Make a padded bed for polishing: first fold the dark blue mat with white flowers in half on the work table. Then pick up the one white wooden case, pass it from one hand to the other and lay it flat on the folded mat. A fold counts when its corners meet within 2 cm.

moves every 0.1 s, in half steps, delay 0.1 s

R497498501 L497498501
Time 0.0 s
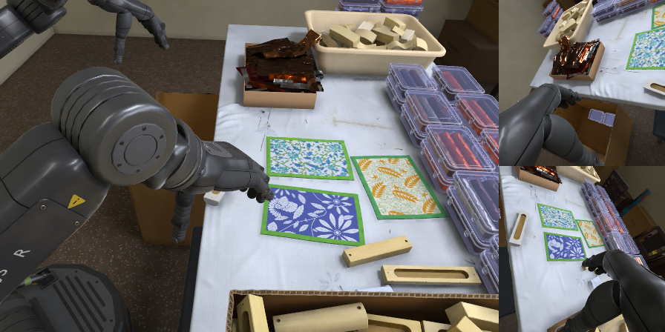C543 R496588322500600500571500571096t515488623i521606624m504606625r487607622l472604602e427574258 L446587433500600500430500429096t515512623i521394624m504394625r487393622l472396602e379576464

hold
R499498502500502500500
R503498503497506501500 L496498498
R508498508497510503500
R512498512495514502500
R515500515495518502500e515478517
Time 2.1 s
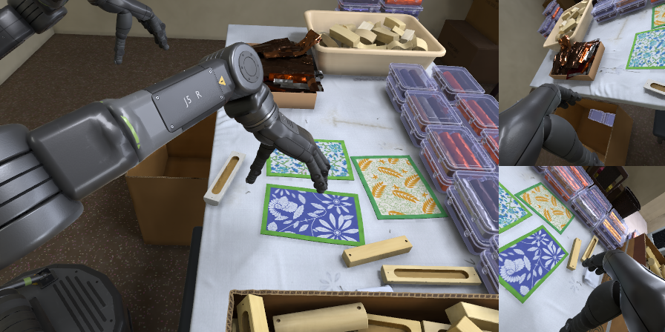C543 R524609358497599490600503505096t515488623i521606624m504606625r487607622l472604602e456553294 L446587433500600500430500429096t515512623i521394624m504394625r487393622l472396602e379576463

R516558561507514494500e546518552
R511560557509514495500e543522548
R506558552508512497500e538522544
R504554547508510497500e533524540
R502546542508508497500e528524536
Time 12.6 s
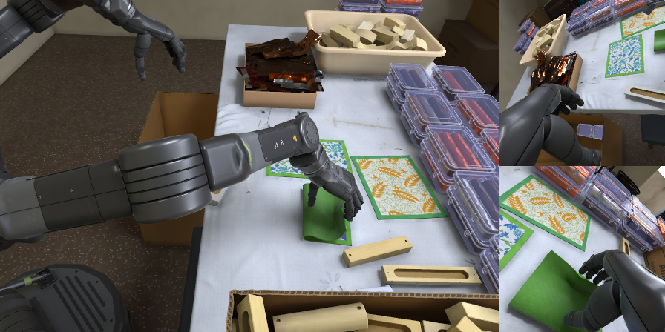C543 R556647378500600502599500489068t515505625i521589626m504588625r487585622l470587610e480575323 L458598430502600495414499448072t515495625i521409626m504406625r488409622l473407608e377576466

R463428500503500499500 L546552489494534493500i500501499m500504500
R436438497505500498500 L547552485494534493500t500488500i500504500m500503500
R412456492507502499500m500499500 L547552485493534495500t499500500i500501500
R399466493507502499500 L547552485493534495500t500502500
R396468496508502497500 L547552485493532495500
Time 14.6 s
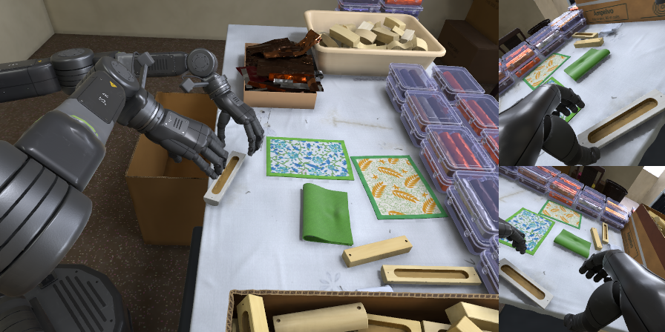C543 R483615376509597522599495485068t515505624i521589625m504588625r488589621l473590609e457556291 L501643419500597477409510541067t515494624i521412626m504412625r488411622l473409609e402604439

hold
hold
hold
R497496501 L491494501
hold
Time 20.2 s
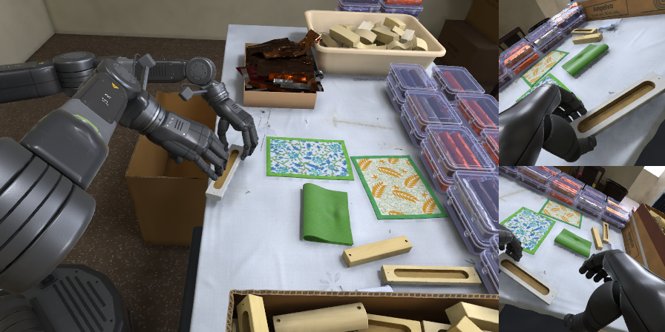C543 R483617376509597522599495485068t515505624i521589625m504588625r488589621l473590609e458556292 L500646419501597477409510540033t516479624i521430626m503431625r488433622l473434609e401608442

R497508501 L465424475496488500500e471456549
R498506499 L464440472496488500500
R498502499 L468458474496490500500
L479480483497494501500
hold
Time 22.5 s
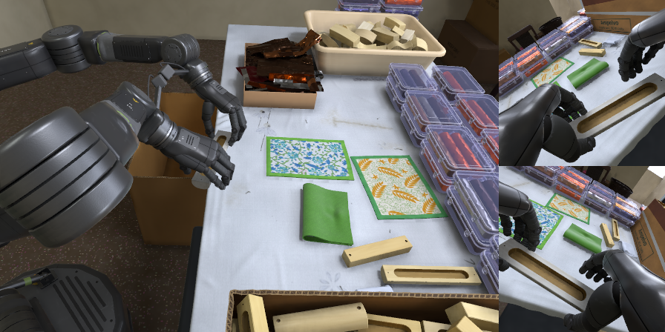C543 R486630382508598521599495487068t515505624i521589625m504588625r488589621l473590609e463555302 L492631412503597474405511531033t515479624i521430626m504431625r488432622l473434609e394597454

hold
hold
Rt500505500i500495500m500495500r500495500l500495500
hold
Rt500505500i500495500m500495500r500495500l500496500
Rt500505500i500495500m500495500r500495500l500495500
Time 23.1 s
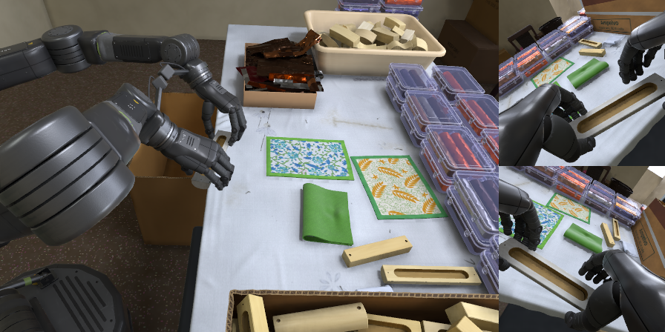C543 R486630382508597521599495487060t515509624i521584625m504584625r488584621l473585609e463555303 L492631412503597474405511531033t515479624i521430626m504431625r488432622l473434609e394597454

Rt500505500i500495500m500495500r500495500l500495500
Rt500504500i500495500m500495500r500495500l500495500
Rt500504500i500495500m500495500r500495500l500495500
Rt500504500i500495500m500495500r500495500l500495500
Rt500504500i500495500m500495500r500495500l500495500 Lt502459483
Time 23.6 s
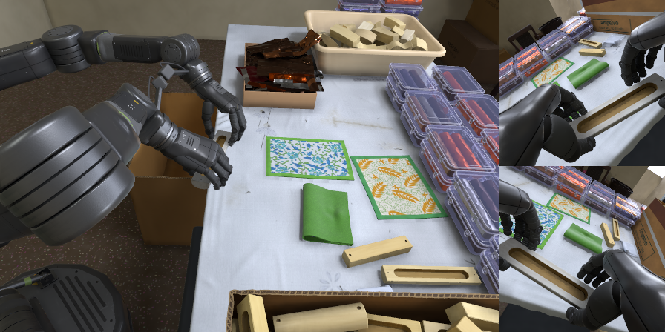C543 R486630382508597521599495487046t515515624i521577625m504576625r488577621l473578609e463555303 L492631412503597474405511531033t515479624i521430626m504431625r488432622l473434609e394597454

Rt500504500i500495500m500495500r500495500l500495500
Rt500504500i500495500m500495500r500495500l500495500
Rt500504500i500495500m500495500r500495500l500495500
Rt500499500i500499500m500495500r500495500l500495500
Rt500507499i500496499m500498499r500495500
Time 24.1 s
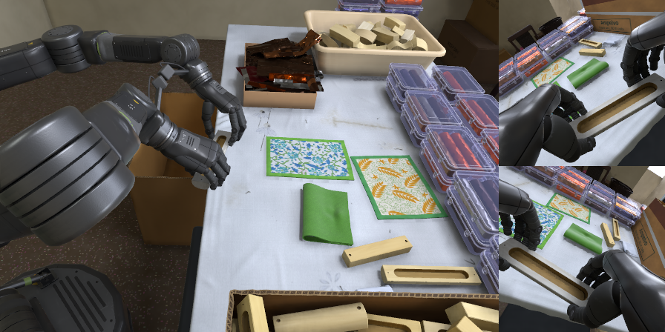C543 R486630382508597521599495487037t515518625i521571626m504569626r488569621l473570609e463555303 L492631412503597474405511531033t515479624i521430626m504431625r488432622l473434609e394597454

Rt502524494i499488497m500495498
Rt504539487i499481495m500492497
Rt504542484i499478493m500490496r500494498
Rt504542484i499477493m500488496r500493498l500498500
Ri499476492
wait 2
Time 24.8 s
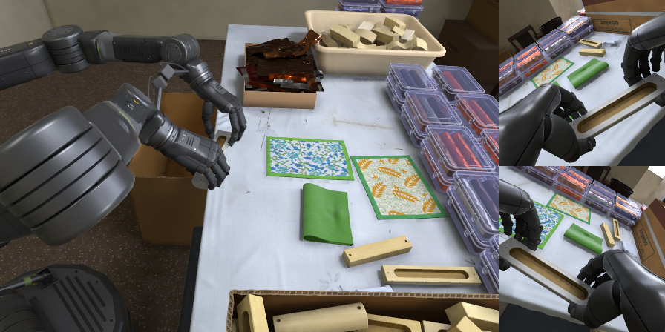C543 R486630382508597521599495487033t515521624i520570625m504568625r487567622l473565609e463555303 L492631412503597474405511531033t515479624i521430626m504431625r488432622l473434609e394597454

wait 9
Lt500478494i500512497m501507498r500504499
Lt499500500i500501500m500501500r500501500
Lt500501500i500499500m500499500r500499500l500499500
Lt500501500i500498500m500498500r500498500l500498500
Lt500501500i500498500m500498500r500497500l500497500
Lt500502500i500498500m500497500r500497500l500496500
Rt503542484r501493498 Lt500506500i500492500m500492500r500491500l500487500
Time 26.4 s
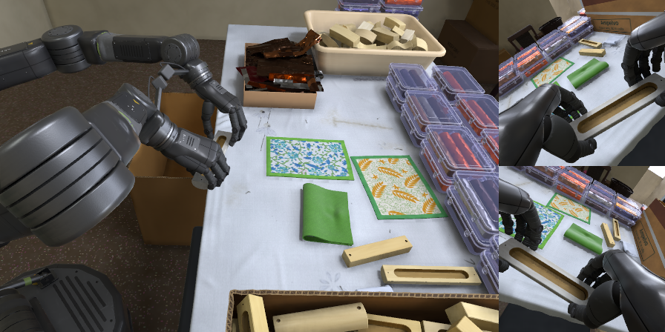C543 R486630382508597521599495487033t515521624i520570625m504568625r487567622l473565609e463555303 L492631412503597474405511531039t515482624i521427626m504429626r487430622l473433609e394597454

Lt500510499i500485499m500488499r500488500l500484500
Lt500513500i500484500m500484500r500486500l500482499
Lt500514500i500485500m500484500r500484500l500484497
Li500493500r500487499
Ll500494498
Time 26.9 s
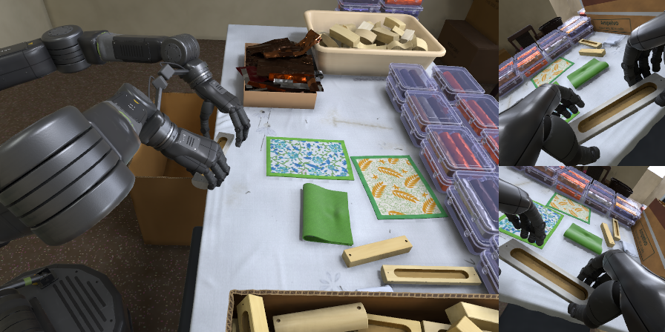C543 R486630382508598521599495487033t515521624i520570625m504568625r487566622l473565609e463555303 L492631412503596474405511531071t515496624i521409626m504411626r487413622l472410609e394597454

hold
hold
hold
L496496498
L498482506
L501460518
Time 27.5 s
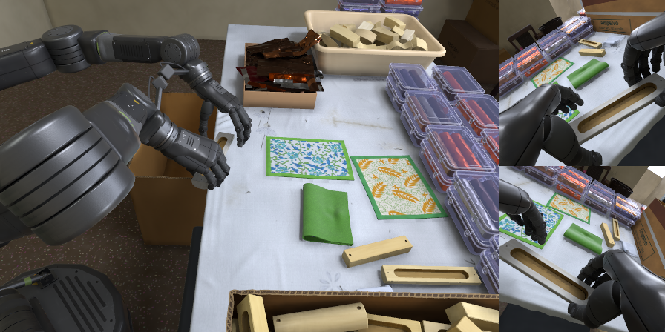C543 R486630382508598521599495487033t515521624i520570625m504568625r487566622l473565609e463555303 L492630412503596474405511531080t515501624i521406626m504406625r487405621l472404607e394597454

L501442539e502468490
L499438565e499462491
R510496498t502542483 L494440586e499470493
R534498492 L490448596e500480494
R562502487502498501500 L489458589
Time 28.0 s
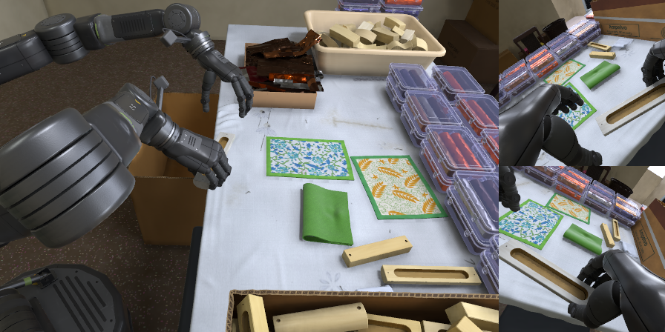C543 R487630382508598521599495487033t515521624i520570625m504568625r487566622l473565609e464556303 L492617427503596474405511531080t515501624i521406626m504406625r487405621l472404607e393590453

R585506483502496501500 L492470570
R599502481503494499500 L492478544
R602504478503494499500 L492490518
R603502476503496497500
R603500476503496497500
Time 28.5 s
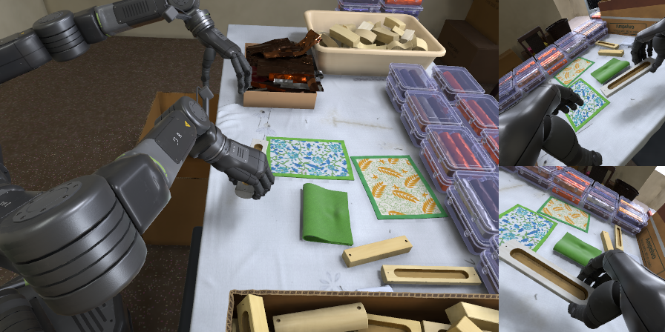C543 R511632377506597523599496491033t515521624i520570625m504568625r487566622l473565609e467567294 L491611440503596474405511531080t515501624i521406626m504406625r487405621l472404607e394588451

R604500474503494499500
R605502472503494499500
R605504472
R604506474503496497500
R602508480503494497500 L496498500
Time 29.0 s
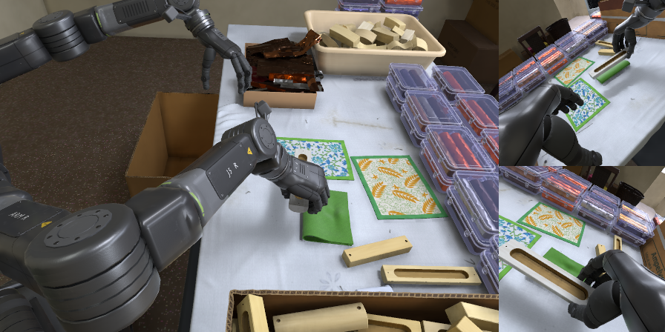C543 R539634370505597524600496495033t515521624i520570625m504568625r487566622l473565609e470574292 L492612440503597474405511531080t515501624i521406626m504406625r487405621l472404607e394588451

R596514482
R574528488503498499500t501541484
R544544494503498499500
R519542497
R503522499
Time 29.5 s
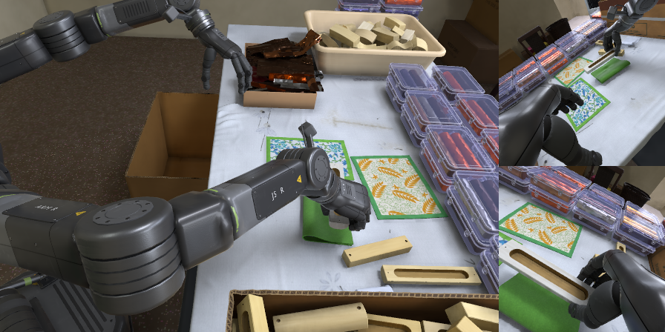C543 R558642366504596526600496498033t514521624i520570625m504568625r487566622l473565609e476578299 L492612440503597474405511531080t515501624i521406626m504406625r487405621l472404607e394588450

hold
R496496500501500498500
R497496501
hold
hold
L494500498
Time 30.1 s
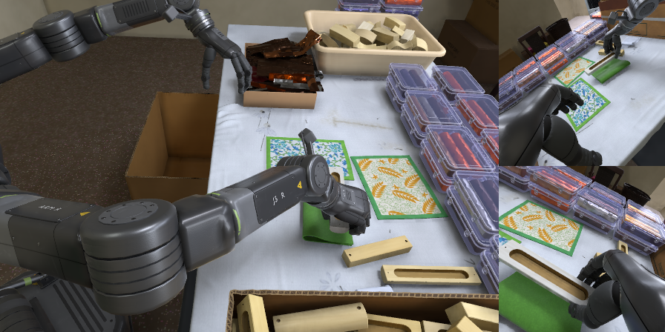C543 R559644366505596527600495498033t514521624i520570625m504568625r487567622l473565609e476580299 L492612440503596474405511531080t515501624i521406626m504406625r487405621l472404607e394588451

R497494501
hold
hold
hold
R496518500497502501500
R496540500496502500500
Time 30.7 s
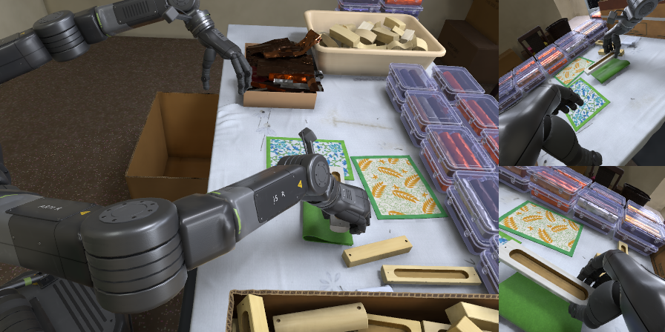C543 R559644367505596527600495498033t514521624i520570625m504568625r487567622l473565609e476579300 L492612440503596474405511531080t515501624i521406626m504406625r487405621l472404607e394588451

R496544500496502500500
R497532501
R497516501
Rt506544482i500474492m501485496r500494498l500497500
L494498500
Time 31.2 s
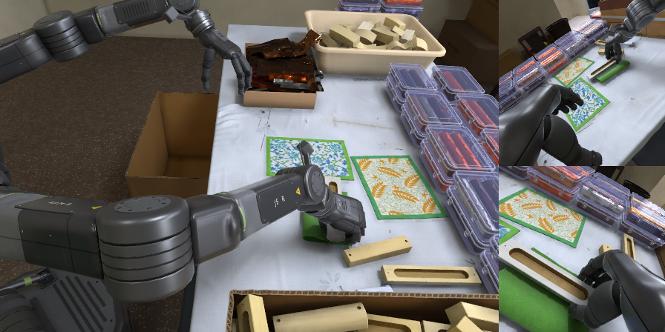C543 R559653367505597524600495497033t514521624i520570625m504568625r487567622l473565609e478581303 L492612440503596474405511531080t515501624i521406626m504406625r487405621l472404607e394588451

hold
Rt505545482i499473491m500485495l500498500
Rt504541484i499477492m500488495r501497499l500501500
Rt501521495i500491497m500499498r501505500l499511501
R496500498t499498500i502508500m500510500r500511501l500520501
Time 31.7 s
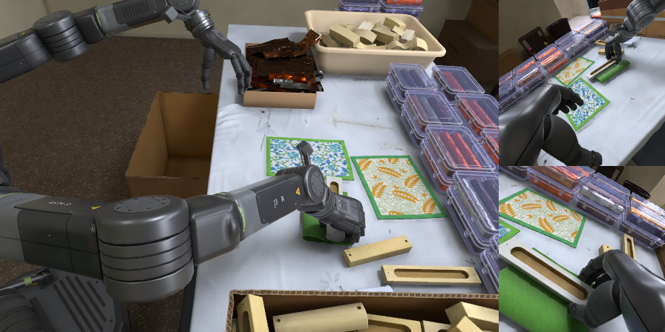C543 R559653367505597524600495497033t516521624i519570626m504568626r487566621l472562609e478581303 L491612440503596474405511531080t515501624i521406626m504406625r487405621l472404607e394588451

Rt499489500i501514500m500511500r500517500l501519500
Rt499486500i501514500m500514500l501513499
Ri500509499r500508499l500507499
Rt500496500i500502500r500503500
Ri500499500m500501500
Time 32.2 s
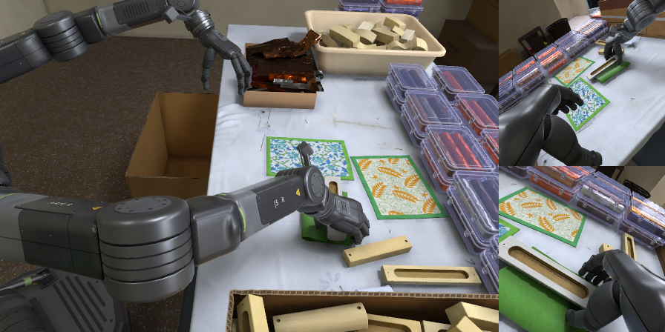C543 R558653367505597524600496497060t515509624i521585626m504584626r487584621l472585610e478581303 L492612440503596474405511531080t515501624i521406626m504406625r487405621l472404607e394588451

hold
hold
R497498501
hold
R497486501
R498466499
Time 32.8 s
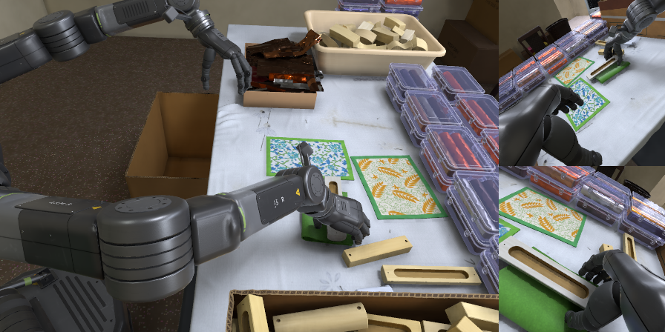C543 R558653367505597524600496497061t515509624i521585626m504585626r487585622l472587609e478581303 L491612440503596474405511531080t515501624i521406626m504406625r487405621l472404607e394588451

R498444499
R496430498
R486424496
R470422494
R454422490
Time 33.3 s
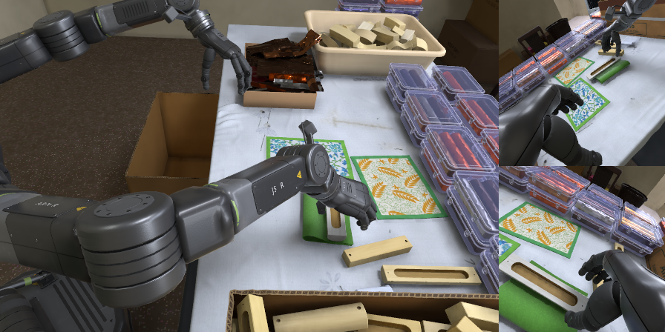C543 R557638366505597524600495497061t515509624i521585626m504585626r487585622l472587609e476578300 L491612440503596474405511531080t515501624i521406626m504406625r487405621l472404607e394588451

R445424486
R448432485
R460448488
R475468492
R486484496
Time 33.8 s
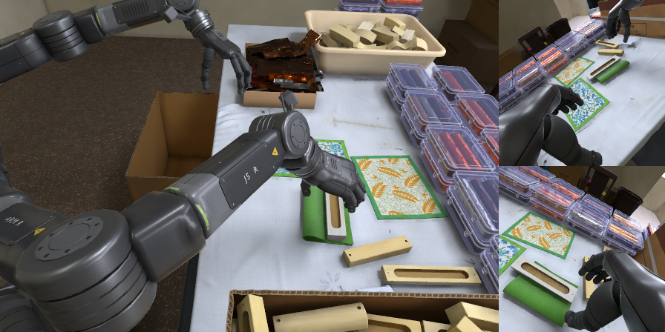C543 R546622363506597524600495497061t515509624i521585626m504585626r487585622l472587609e469575290 L491612440503596474405511531080t515501624i521406626m504406625r487405621l472404607e394588451

hold
hold
hold
hold
hold
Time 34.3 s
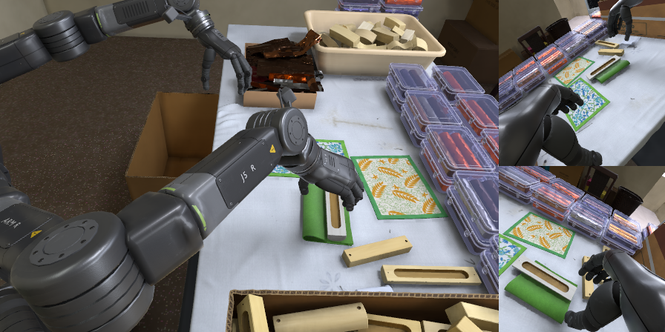C543 R545621363505597524600495497061t515509624i521585626m504585626r487585622l472587609e469575289 L491612440503596474405511531080t515501624i521406626m504406625r487405621l472404607e394588451

hold
hold
hold
hold
hold
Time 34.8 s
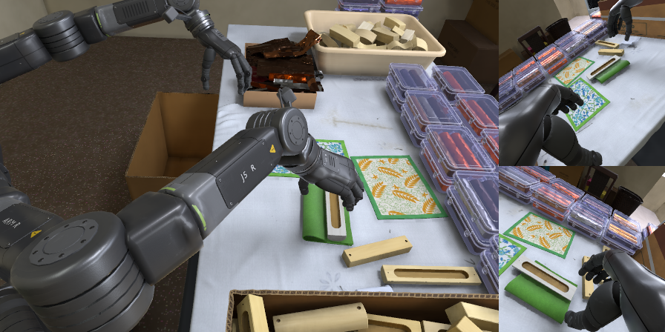C543 R545621363505597524600495497061t515509624i521585626m504585626r487585622l472587609e469575289 L491612440503596474405511531080t515501624i521406626m504406625r487405621l472404607e394588451

done
